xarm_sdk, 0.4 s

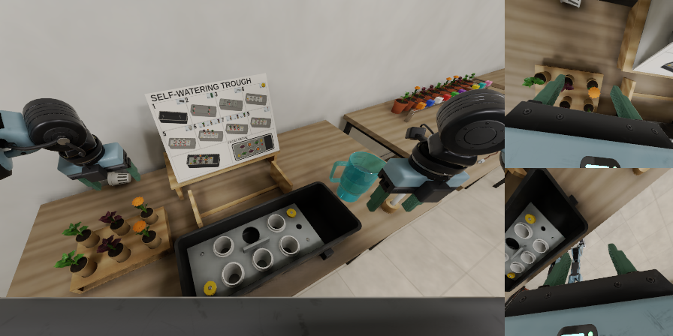R 349 -303 1073, 1 0 -100, 0 -100 0, 69. L 451 367 1036, 21 10 -97, 36 -93 -2, 85. Base. Head 0 46. Camera 128 0 1417, 70 0 -72, 0 -100 0
right.set_servo_cartesian([349.5, -303.0, 1072.8, -179.9, -0.3, -0.1])
right.set_gripper_position(535)
left.set_servo_cartesian([451.4, 367.4, 1035.7, -178.8, -13.3, 21.1])
left.set_gripper_position(661)
base.move(0.0, 0.0, 0.0)
head.move(0.0, 45.7)

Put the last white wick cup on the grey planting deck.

right.set_servo_cartesian([349.6, -303.2, 1072.6, -179.9, -0.3, -0.1])
left.set_servo_cartesian([514.1, 444.1, 1007.5, -173.5, -20.0, 15.1])
left.set_gripper_position(623)
base.move(0.1, -0.1, 0.0)
